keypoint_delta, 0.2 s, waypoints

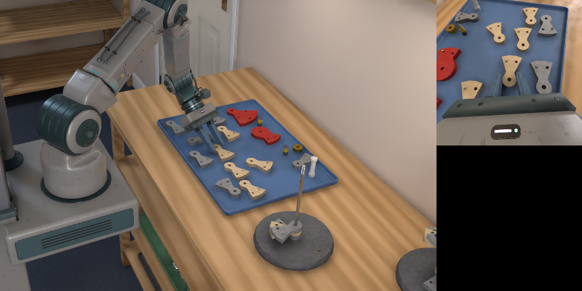R 28 1000 1489, 53 70 -48, -67 0 -74, 30. Base. Camera 1024, 2 56 83, 100 -3 0

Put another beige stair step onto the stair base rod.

R500491500494500494506500507
